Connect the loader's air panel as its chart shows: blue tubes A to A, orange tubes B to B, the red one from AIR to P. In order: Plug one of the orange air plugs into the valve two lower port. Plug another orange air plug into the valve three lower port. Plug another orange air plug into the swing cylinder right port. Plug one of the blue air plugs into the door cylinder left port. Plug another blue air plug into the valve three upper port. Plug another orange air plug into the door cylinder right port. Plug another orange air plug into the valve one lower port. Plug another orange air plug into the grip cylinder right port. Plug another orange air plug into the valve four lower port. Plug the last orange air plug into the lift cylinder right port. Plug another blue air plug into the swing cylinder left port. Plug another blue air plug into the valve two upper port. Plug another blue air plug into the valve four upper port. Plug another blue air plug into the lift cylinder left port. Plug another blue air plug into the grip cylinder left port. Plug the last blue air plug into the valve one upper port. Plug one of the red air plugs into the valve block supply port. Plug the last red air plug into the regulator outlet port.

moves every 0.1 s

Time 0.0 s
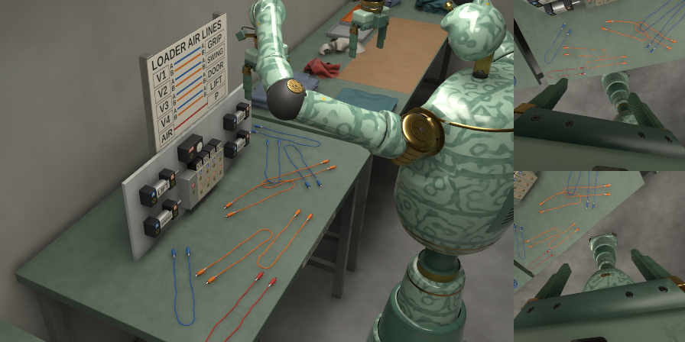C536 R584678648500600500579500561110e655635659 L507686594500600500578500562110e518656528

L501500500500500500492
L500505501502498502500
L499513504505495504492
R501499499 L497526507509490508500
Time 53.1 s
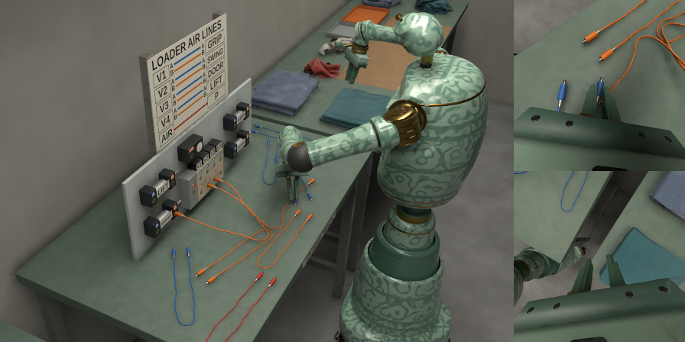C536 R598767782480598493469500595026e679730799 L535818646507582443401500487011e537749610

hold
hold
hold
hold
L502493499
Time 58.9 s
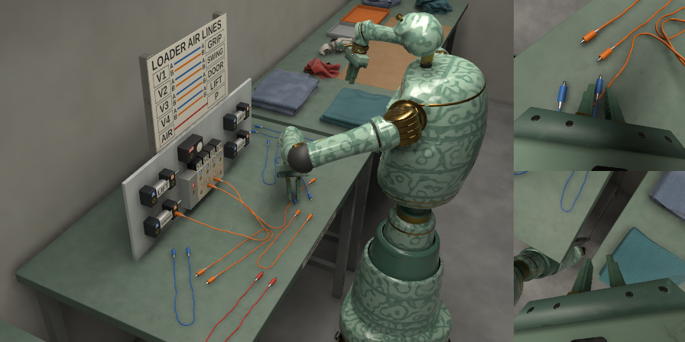C536 R599767782480598493469500595026e679730799 L536818646506582443400500490019e537749610

L499498498
L500498496500501500500
L501499497
L501502498
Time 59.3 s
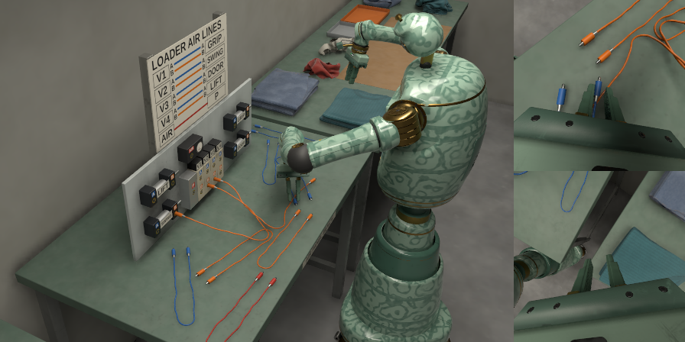C536 R598767782480598493469500595026e679730799 L535818645505582443400500491019e537748609

L500503499
hold
hold
L500501499500500500492
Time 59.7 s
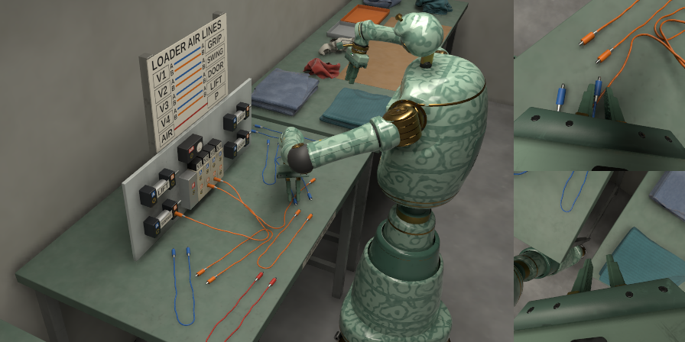C536 R599767782480598493469500595026e679730799 L535818645505582443400500491019e537749609

hold
hold
L501501500500500500495
hold
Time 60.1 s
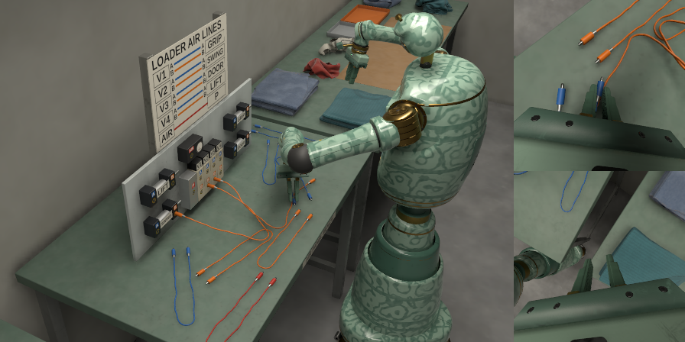C536 R598767782480598493469500595026e679730799 L535818645505582443400500491011e537749609

L501501499500500500496
hold
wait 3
L501492499
L501481499501499499500
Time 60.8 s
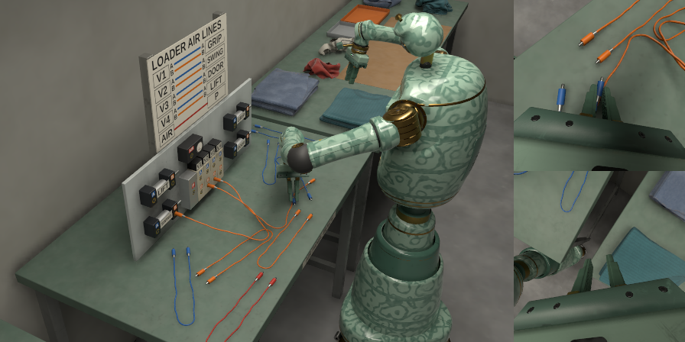C536 R598767782480598493469500595026e679730799 L535817645505582443400500491011e537748608

L500466500503494500500
L500454500505488501500
L501446500509480502500
L501442500511474503500
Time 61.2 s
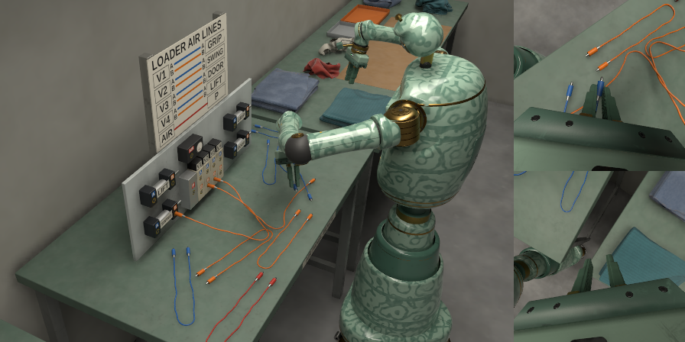C536 R598767782480598493469500595026e679730799 L535800645512587452403499475011e534735601

L500442501512470504500
L500444502512469506500
L500450502510468507500
L498458503508467506500
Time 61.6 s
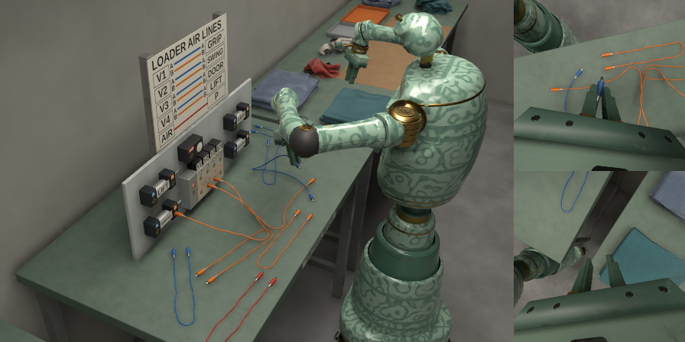C536 R598767782480598493469500595026e679730799 L535776646520595476424500435011e537720588

L495471505505466505500
L493482507502466503500
L491491508501466501500
L490497508500467501500
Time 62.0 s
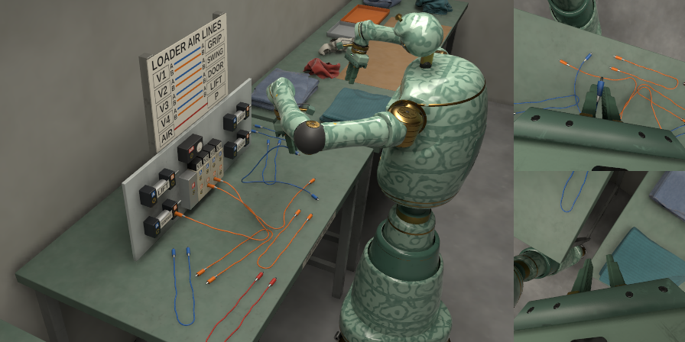C536 R598767782480598493469500595026e679730799 L533768648523597492465501406011e539715584

L490500508500467500500
L490500508500466500500
L490499508500466500500
L490499508500466500500
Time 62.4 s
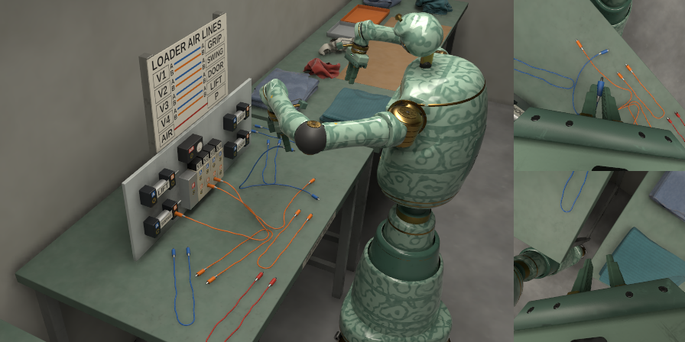C536 R598767782480598493469500595026e679730799 L528768652525597504514500401011e540714582

L489500508500466501500
L490500508500466501500
L490499508500467500500
L490499508500466500500
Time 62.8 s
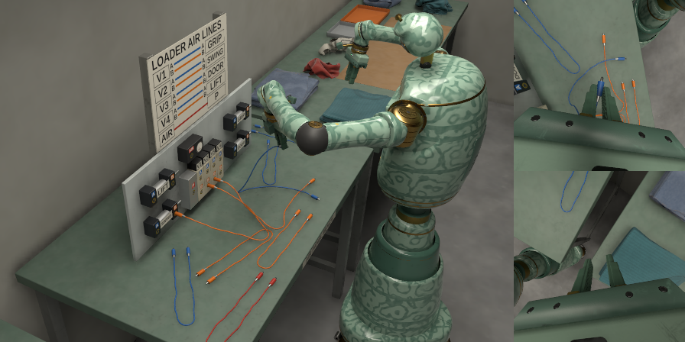C536 R598767782480598493469500595026e679730799 L524768656520597515560500420011e541714581

L489500508500466500500
L490500507500466500500
L489500508501466500500
L488502508502467499500
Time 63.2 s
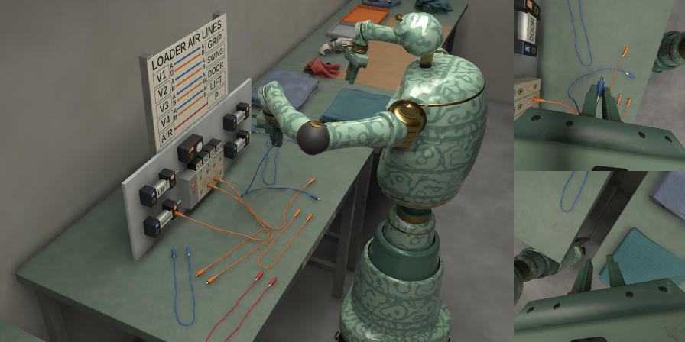C536 R598767782480598493469500595026e679730799 L519768659510597523592500460011e541713580

L487505509504467499500
L486507509506466500500e502499496
L486508509508467500500
L485509510509467501500
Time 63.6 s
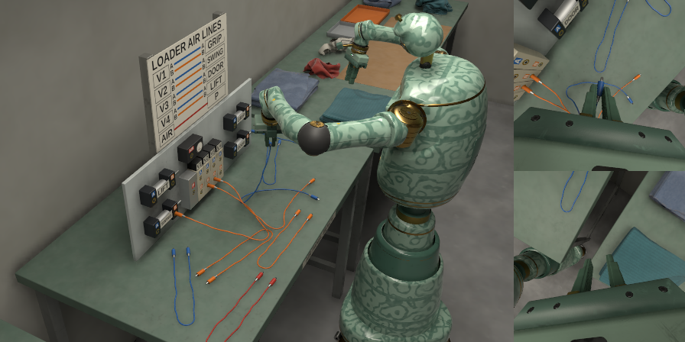C536 R598767782480598493469500595026e679730799 L513771663498594533600500508011e542713579

L485511510509467502500
L484511510508467503500
L485511510508468505500
L485511510508467506500
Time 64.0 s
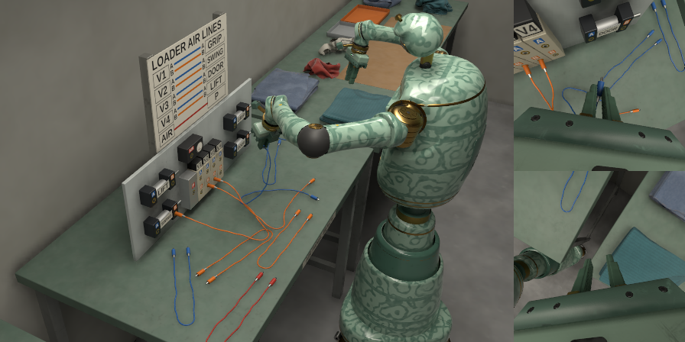C536 R598767782480598493469500595026e679730799 L506776668476590538584499554011e541715579

L483512510507467507500
L481514512506469507500
L475518515504475506500
L470521517503482504500e487508535
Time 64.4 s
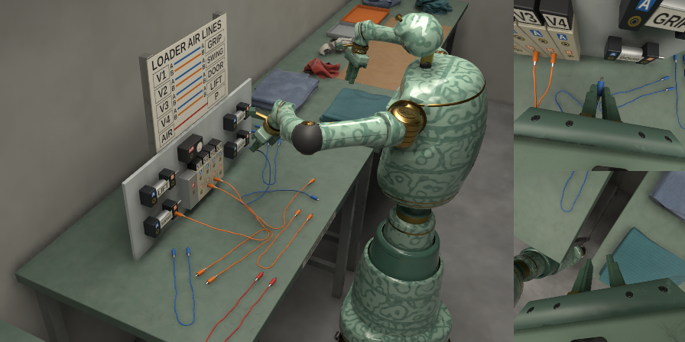C536 R598767782480598493469500595026e679730799 L497782673454583530553499585011e537717588

L474517514501490503500
L483511508
L492505503
L497502501
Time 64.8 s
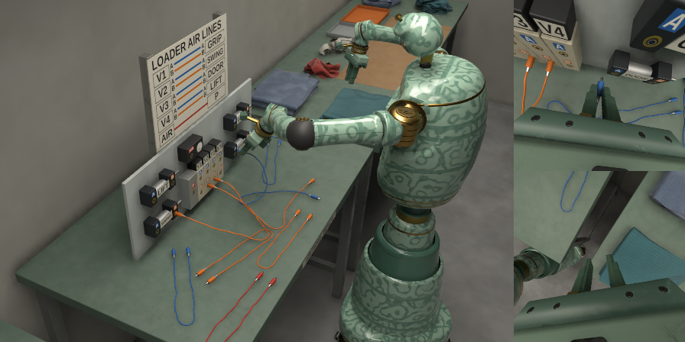C536 R598767782480598493469500595026e679730799 L489787677449582526545499589011e535720597

hold
hold
L500500500
hold
L500500500
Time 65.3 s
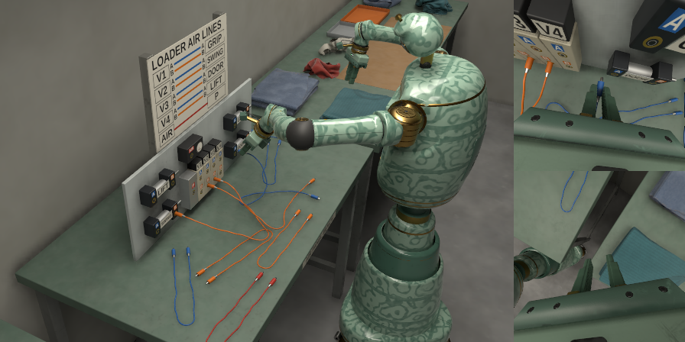C536 R598767782480598493469500595026e679730799 L489788677449582526545500589011e534720597

L501504504
L502509508
L504514511
L505516514
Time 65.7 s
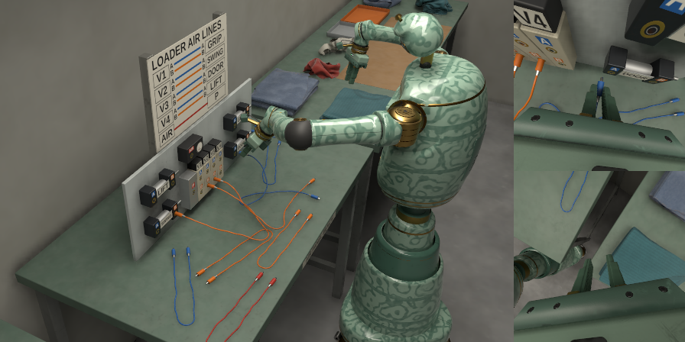C536 R598767782480598493469500595026e679730799 L490792681449582526545500589011e534722600

L503515514
L502513512501499500500
L499509509
L496505507
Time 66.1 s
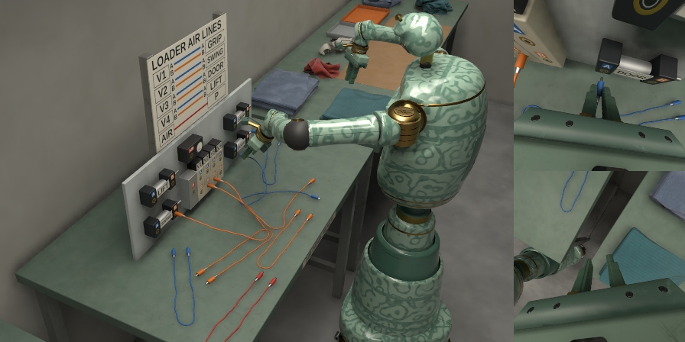C536 R598767782480598493469500595026e679730799 L490797686449582526545499590011e533726606

L495502505
L495501503
L493499503
L492499504
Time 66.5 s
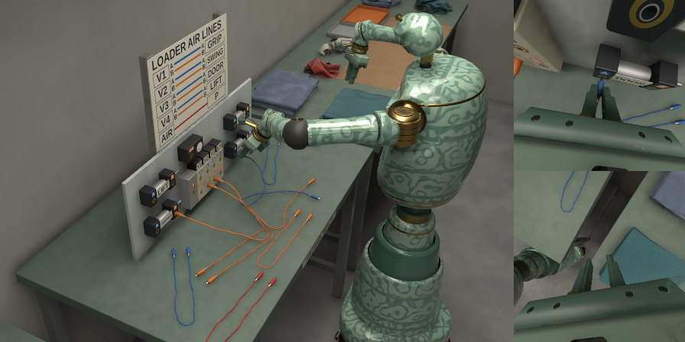C536 R598767782480598493469500595026e679730799 L487798688449582526545499590011e533726608

L491499505
L489499506
L490499505
L491500504
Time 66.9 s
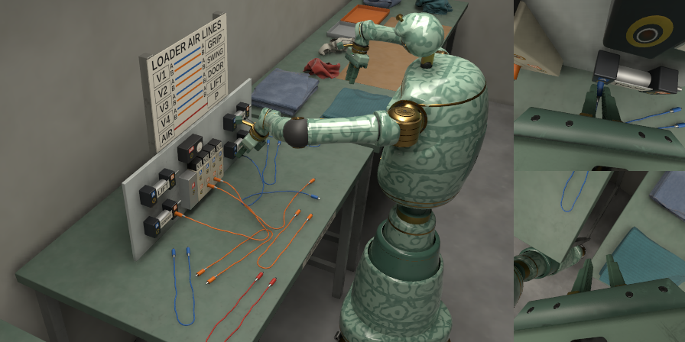C536 R599767782480598493469500595026e679730799 L485798689450583526544499590011e533727611

L494499503
hold
hold
L498499501
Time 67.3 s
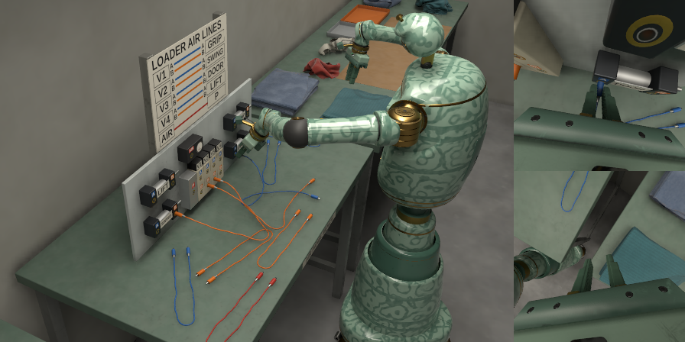C536 R599767782480598493469500595026e679730799 L485798689450583526545499590011e533727611

L502499499
hold
hold
L502499500
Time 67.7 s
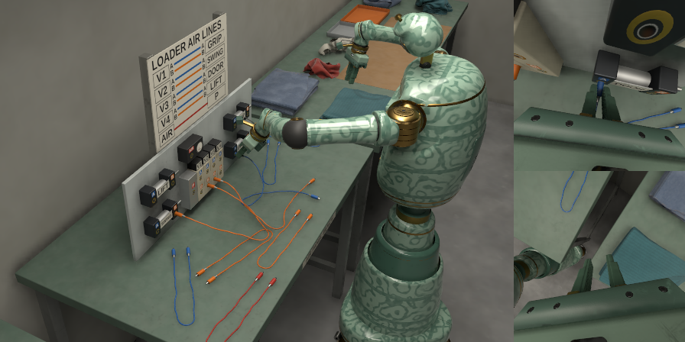C536 R598767782480598493469500595026e679730799 L485798689449582526544499590011e532727610

hold
L502499499500501500511
hold
L502499499500500500500
hold
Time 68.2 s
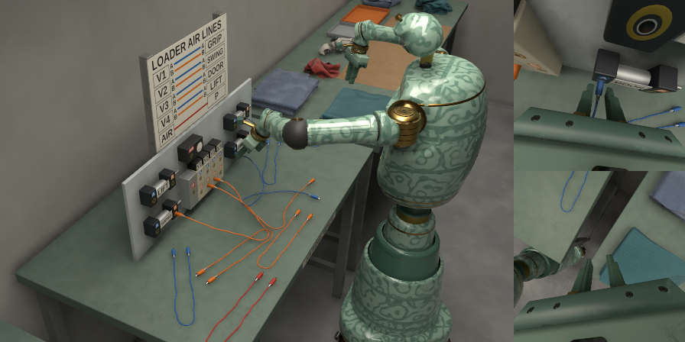C536 R598767782480598493469500595026e679730799 L486798688449582527545499589022e533727609

L501498500
L506493497e500492496
L513485493500501500500
L524478488500507500500
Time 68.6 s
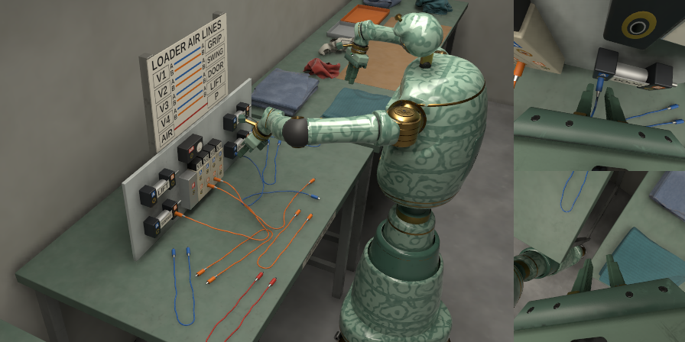C536 R598767782480598493469500595026e679730799 L488795687449582527545499589022e533724607

L531476484499514500500
L531484483499523499500
L528496485499530498504
L525504487499534498500
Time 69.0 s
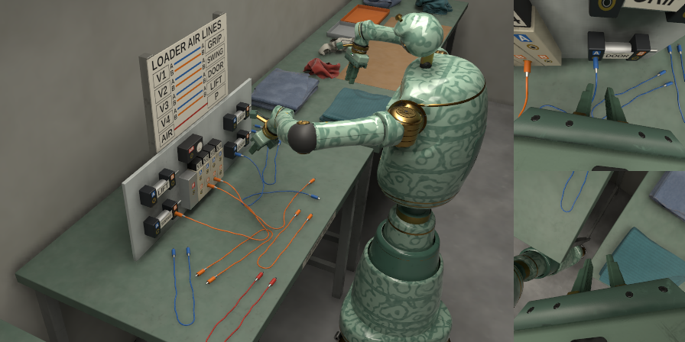C536 R598767782480598493469500595026e679730799 L501788681460582540570500571026e536721592

L523506488499535499500e510499473
L523506488499535499500
L522506488499535499500
L522506488499535499500
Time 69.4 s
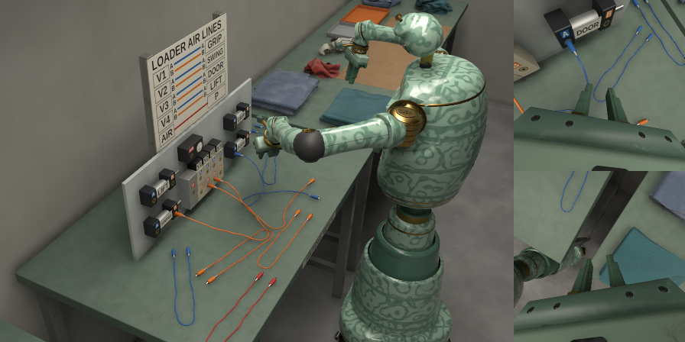C536 R598767782480598493469500595026e679730799 L510791675485584552596500528026e539721582

L522506489499535500500
L522507488499535500500
L523507488499536500500
L523506488499535500500
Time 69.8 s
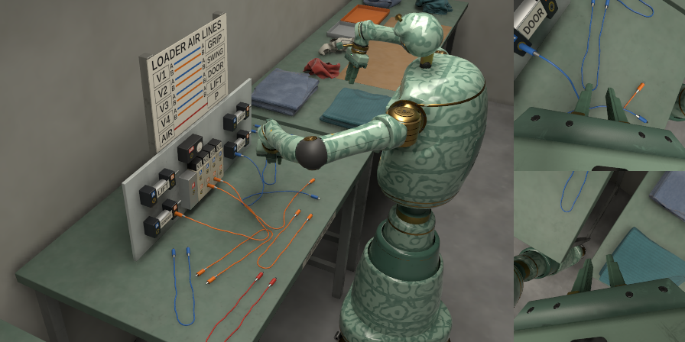C536 R598767782480598493469500595026e679730799 L520794670512585551597500477026e541725579

L523506489499535500500
L522506489499535501500e495504511
L522507488499534501500e495502511
L522507488499534501500e495501511
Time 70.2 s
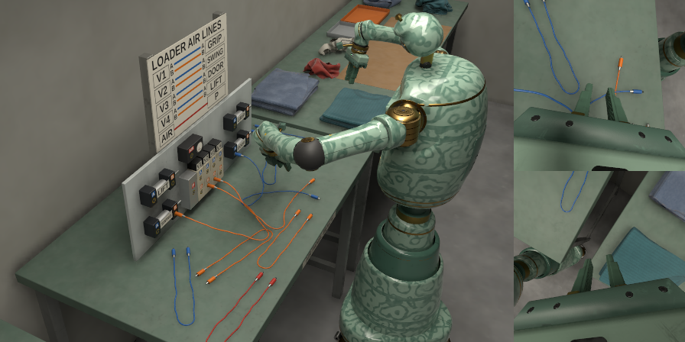C536 R598767782480598493469500595026e679730799 L529797665534586538573501432026e539728582

L523507488499535501500
L522506488499534502500
L522506488499534502500
L523506488499534501500
